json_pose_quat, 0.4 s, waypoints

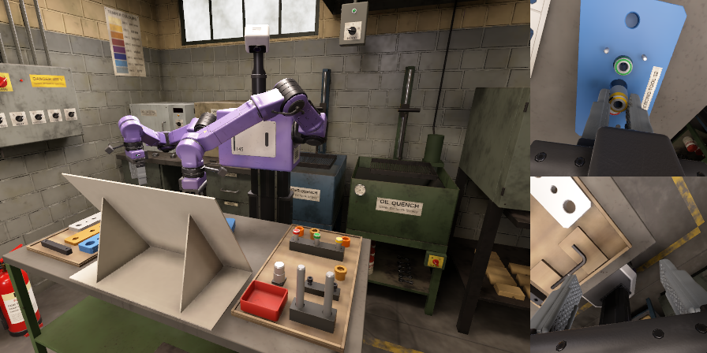R 331 -432 102, -1 0 -100, -52 -85 0, 94. L 490 -54 76, 0 0 -100, -97 -26 0, 23. Base. Camera 1188 419 453, -90 -31 -30, -33 95 -1
{"right": {"position": [0.331, -0.432, 0.102], "rotation": [0.002, 0.963, -0.271, -0.003], "gripper": 0.094}, "left": {"position": [0.490, -0.054, 0.076], "rotation": [0.001, -0.792, 0.610, 0.000], "gripper": 0.023}, "base": [0.000, 0.000, 0.000]}

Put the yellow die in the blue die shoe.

{"left": {"position": [0.489, -0.054, 0.052], "gripper": 0.000}}
